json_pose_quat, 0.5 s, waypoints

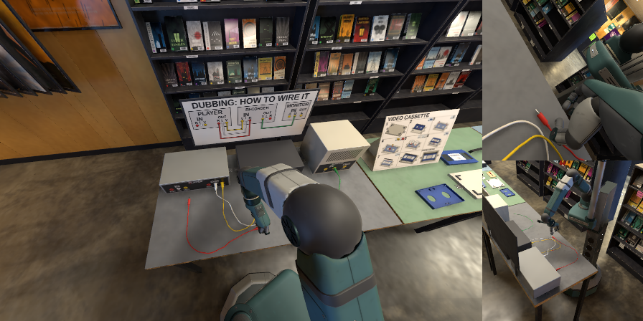R 154 372 59, -10 1 -99, -9 -100 0, 11, tips 17 28 107, 17 66 108, 7 44 74. Base. Head 57 51. Camera -18 237 750, 34 52 -78, 84 -54 0
{"arm": {"position": [0.154, 0.372, 0.059], "rotation": [0.001, -0.998, 0.043, 0.052], "gripper": 0.011, "thumb": [0.017, 0.028, 0.107], "index": [0.017, 0.066, 0.108], "middle": [0.007, 0.044, 0.074]}, "base": [0.000, 0.000, 0.000], "head": [0.998, 0.899]}

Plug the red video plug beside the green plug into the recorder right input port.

{"arm": {"position": [0.153, 0.370, 0.044]}}
